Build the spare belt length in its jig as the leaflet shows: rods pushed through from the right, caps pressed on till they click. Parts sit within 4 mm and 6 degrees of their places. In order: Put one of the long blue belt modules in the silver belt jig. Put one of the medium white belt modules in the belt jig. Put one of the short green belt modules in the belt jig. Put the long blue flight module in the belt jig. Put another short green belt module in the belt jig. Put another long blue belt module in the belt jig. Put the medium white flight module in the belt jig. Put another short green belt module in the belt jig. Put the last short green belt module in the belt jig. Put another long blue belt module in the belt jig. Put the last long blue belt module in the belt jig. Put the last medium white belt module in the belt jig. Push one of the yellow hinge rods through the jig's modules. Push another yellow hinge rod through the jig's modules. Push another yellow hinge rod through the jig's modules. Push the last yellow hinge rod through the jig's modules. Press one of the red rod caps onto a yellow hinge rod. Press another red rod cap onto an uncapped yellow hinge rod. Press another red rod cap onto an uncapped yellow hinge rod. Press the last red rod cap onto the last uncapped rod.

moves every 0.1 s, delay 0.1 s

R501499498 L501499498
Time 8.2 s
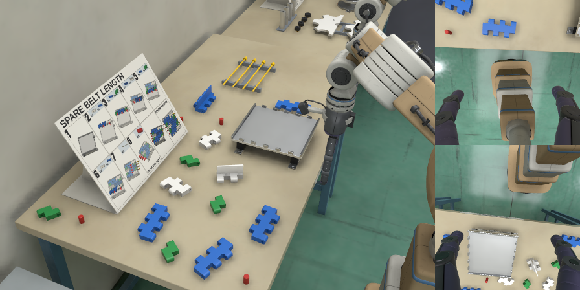C538 R590673533501600500465501406126t500426646i500574647e634588563 L561679468499600500533500594126t500575646i500426647e565593414

R501502498e495510504 L501502498
R501508498e490528510 L501509498e497515501
R501517499e486544513 L501517499e494526501
R501523499e486547511 L501523499e493531502
R500525499e490537506 L500525499e494531502
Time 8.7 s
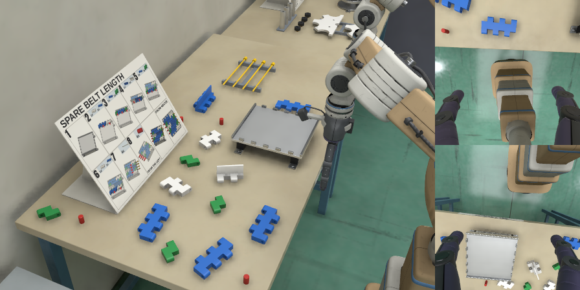C538 R590678533501600500465500406126t500426646i500574647e631598566 L562685468499600500533500594126t500575646i500426647e564599414

R501522498e495527501 L501523498e495529502
R501518498e498521499 L501518498e496527501
R501510498e500515498 L501510498e498521501
hold
hold
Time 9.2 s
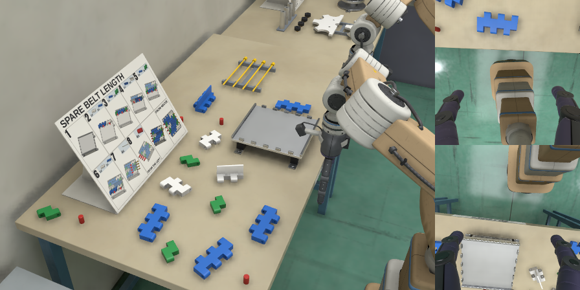C538 R590688533501600500465500406126t500426646i500574647e629612568 L561695468499600500533500594126t500575646i500426647e561613414

hold
hold
hold
B501500500
B505499500
B511498500
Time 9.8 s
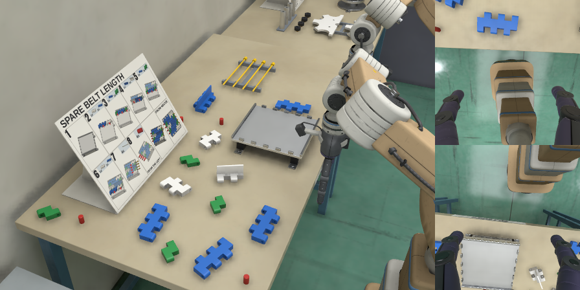C538 R590688533501600500465500406126t500426646i500574647e629613568 L561694468499600500533500594126t500575646i500426647e561613414

B517498500
B523497500
B529496500
B533495500
B537495500
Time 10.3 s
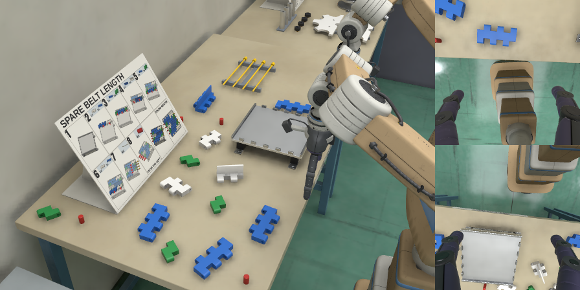C538 R581688538501600500465501406126t500426646i500574647e620613572 L553694473499600500533500594126t500575646i500426647e552613419

B540495500
B543494500
B545494500
B547493500
B547493500
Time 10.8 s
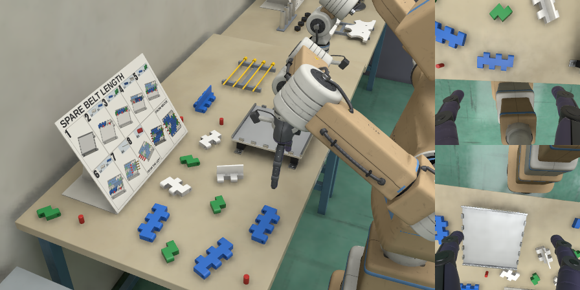C538 R562688547501600500465501406126t500426646i500574647e601613582 L534694483499600500533500594126t500575646i500426647e534613429

B545494500
B544494500
B542494500
R502498498 B539495500
L501499499 B534496500
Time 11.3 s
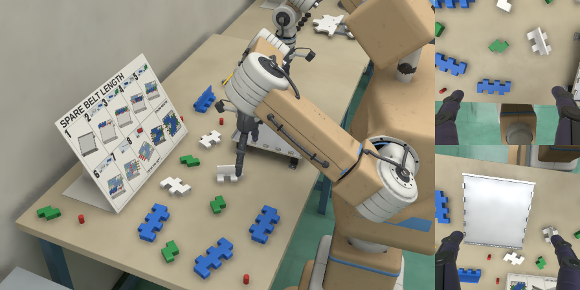C538 R542688558501600500465501406126t500426646i500574647e581613593 L513694493499600500533500594126t500575646i500426647e513613440

B530496500
B525496500
B519497500
B513498500
B507499500
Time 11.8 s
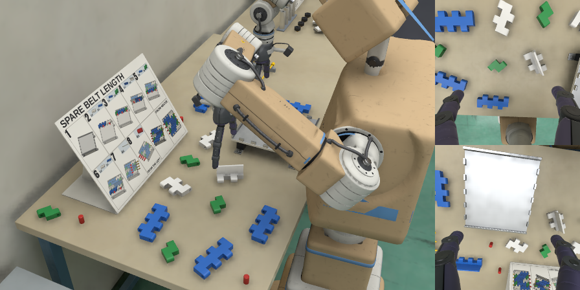C538 R529688565501600500465500406126t500426646i500574647e568612600 L500694500499600500533500594126t500575646i500426647e500613446

hold
hold
hold
hold
R500500500500499500500t500501500i500499500
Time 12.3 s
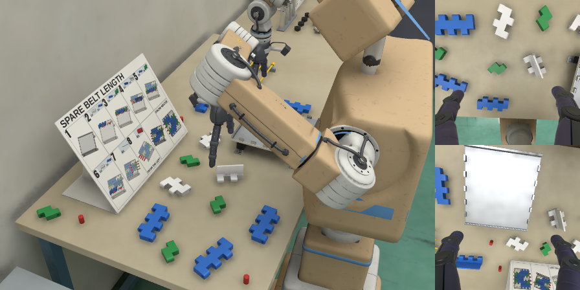C538 R528688566501600500465500406126t500426646i500574647e567612601 L499694501499600500533500594126t500575646i500426647e499613447

R503503504500496500500t500512500i500488500e504499502
R506507510500492500500e509498504
R507512517500488500500t500510499i500489499e513498507
R508516522500484500500t500507499i500490499e515499508
R508518525500482501500t500506500i500489500e515501509
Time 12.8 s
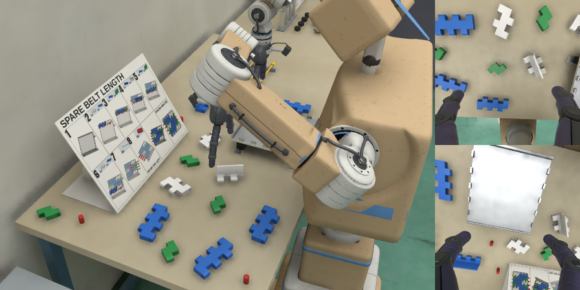C538 R529691570502600500475500403107t500438646i500561647e570612603 L499694501499600500533500594126t500575646i500426647e499613447

R508518525501483501500t500506500i500488500e513507511
R509518526501483500500t500506500i500488500
R509518526501482500500t500507500i500489500
R510518525500482500500t500508500i500495500
R512518524500482500500t500508500i500496500
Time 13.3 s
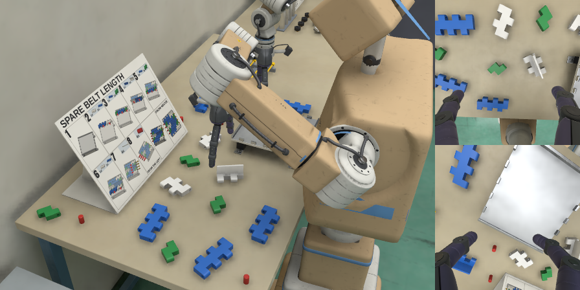C538 R533702585501600500506500400080t500448646i500544647e578616609 L499694501499600500533500594126t500575646i500426647e499613447

R513516523501483501500t500508500
R513514522501483501500t500499500i500493499
R514513521501483500500t500509500i500479497
R515513520501482500500t500504500i500495500
R517513520501482500500t500503500i500506501
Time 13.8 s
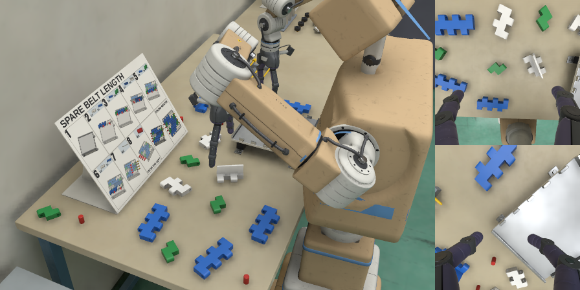C538 R539711597501600500537500407061t500456646i500534646e586624615 L499694501499600500533500594126t500575646i500426647e499613447

R517512520501482500500
R518510520501482500500
R518509519501482500500
R519508518501483500500
R520508518500483500500i500501500
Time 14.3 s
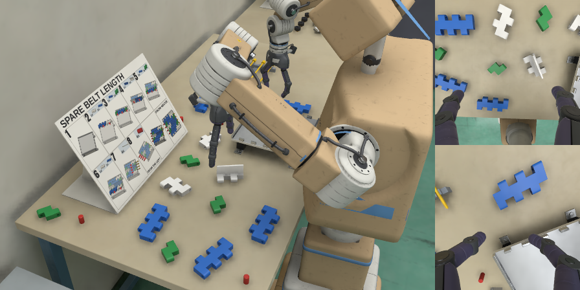C538 R547717607500600501562500422063t500459646i500539647e596631619 L499694501499600500533500594126t500575646i500426647e498613447

R522507518500482500500
R522505517501482500500
R522506517501482500500
R522507516501483500500
R518505512501486500500
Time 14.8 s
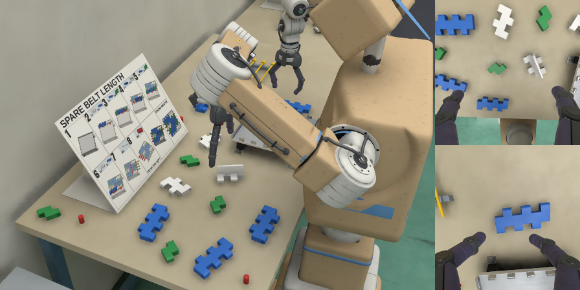C538 R558722618500600501585501448064t500459646i500540647e609639620 L499694501499600500533500594126t500575646i500426647e498613447

R513503507501490500500
R506500502500495500500
hold
R501498499
hold
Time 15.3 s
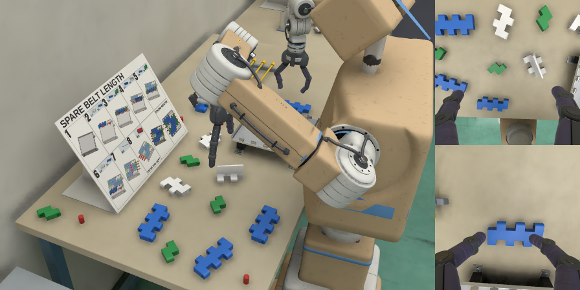C538 R563724622499600501592501461064t500459646i500540647e614644620 L499694501499600500533500594126t500575646i500426647e498613447

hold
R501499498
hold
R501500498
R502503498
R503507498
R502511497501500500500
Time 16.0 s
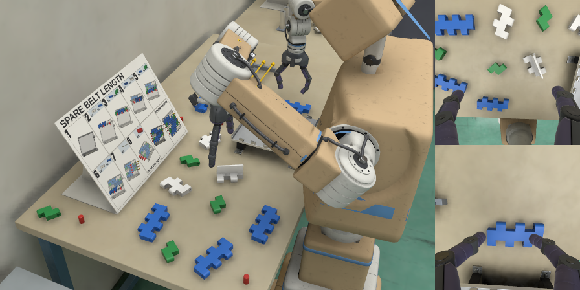C538 R564725622500600501592501461064t500459646i500540647e614644620 L499694501499600500533500594126t500575646i500426647e498613447

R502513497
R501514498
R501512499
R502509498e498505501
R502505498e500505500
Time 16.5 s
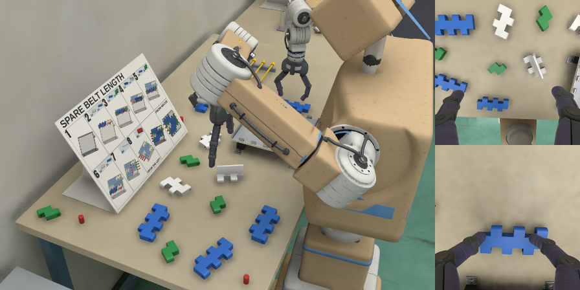C538 R564732622500600501592500461064t500459646i500540647e613645620 L499694501499600500533500594126t500575646i500426647e498613447

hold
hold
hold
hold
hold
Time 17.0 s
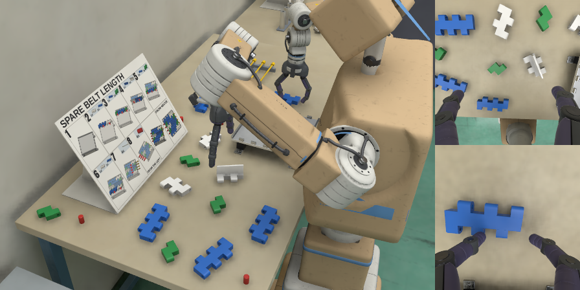C538 R564734622500600502592501461064t500459646i500540647e614647620 L499694501499600500533500594126t500575646i500426647e499613447

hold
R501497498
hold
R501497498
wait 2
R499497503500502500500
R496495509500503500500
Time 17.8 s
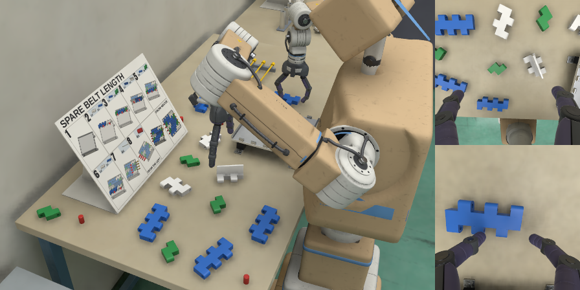C538 R564733621500600501592501461064t500459646i500540647e614647620 L499694501499600500533500594126t500575646i500426647e499613447

R492494515500505500500
R491495519500505500500e486496502
R490498523
R491502522
R492503517
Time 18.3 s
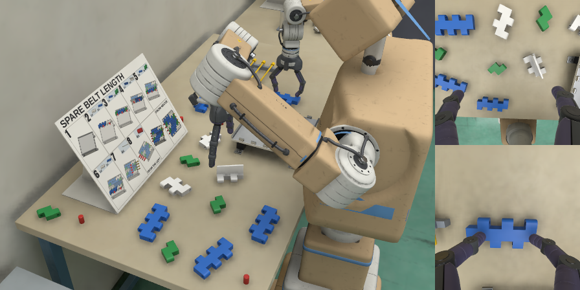C538 R561732630500600501589500455064t500459646i500540647e609645621 L499694501499600500533500594126t500575646i500426647e499613447

R494502511
R498500505
hold
R501498499
hold
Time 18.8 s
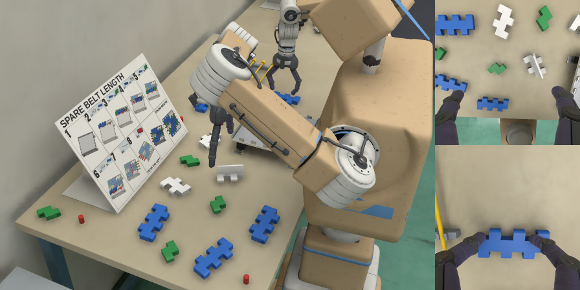C538 R558734636500600501589500455064t500459646i500540647e605644621 L499694501499600500533500594126t500575646i500426647e498613447

hold
R500501498
R499503498
R500504499
R500504499
R501504499e497505501
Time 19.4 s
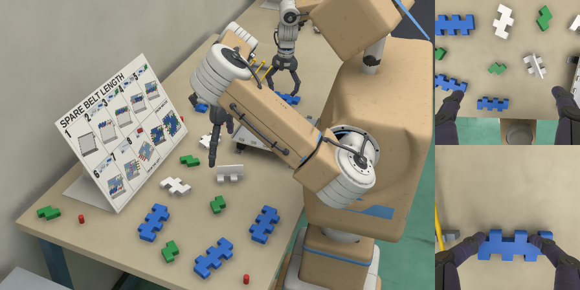C538 R557736636500600501589501455064t500459646i500540647e604644621 L499694501499600500533500594126t500575646i500426647e499613447

R501504498
R502503499501501500500
hold
R501499498500500500500
hold
hold
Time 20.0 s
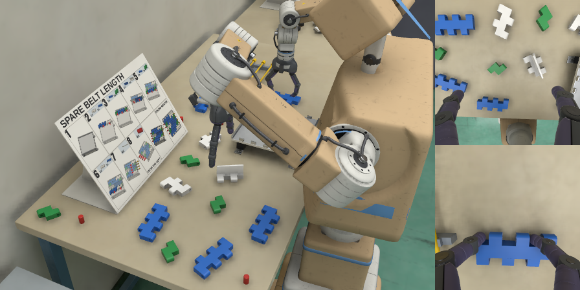C538 R557738636500600502589501455064t500459646i500540647e604645621 L499694501499600500533500594126t500575646i500426647e498613447

hold
R501498499t500505500i500495500
R502498499
Rt500505500i500495500
Rt500503499i500495499
Rt500511498i500484497
Rt500518496i500473493
